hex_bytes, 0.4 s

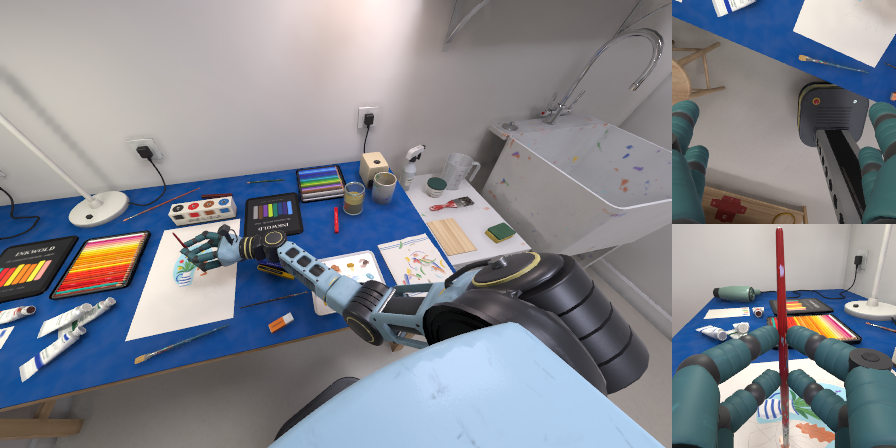R -379 495 335, -100 0 -8, -8 0 100, 3, tips 19 -10 131, 19 9 130, -19 10 131, -19 -10 131. L -502 209 78, 0 100 0, 83 0 56, 112, tips 19 66 131, 19 -66 131, -19 -66 131, -19 66 131. Base. Head -34 49. Camera 613, 0 75 66, 100 0 0

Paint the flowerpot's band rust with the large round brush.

8018297CC800800800FFF800800800800800800800800800800800800800800800800800800000800800800800800800800800800800800800800800800800800
